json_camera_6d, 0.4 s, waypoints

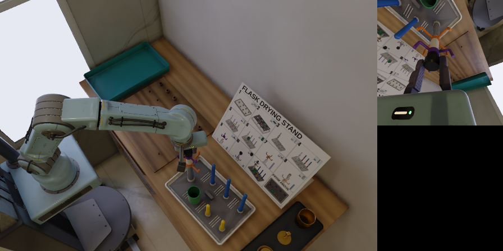R -16 91 990, 5 52 85, -98 19 -7, 30. Base. Camera 1145, -5 -54 -84
{"arm": {"position": [-0.016, 0.091, 0.990], "rotation": [0.197, 0.830, -0.521, -0.979, 0.192, -0.065], "gripper": 0.030}, "base": [0.000, 0.000, 0.000]}

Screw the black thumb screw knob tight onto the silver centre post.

{"arm": {"position": [-0.013, 0.081, 0.996], "rotation": [-0.606, 0.692, -0.391, -0.794, -0.498, 0.349], "gripper": 0.000}, "base": [0.000, 0.000, 0.000]}
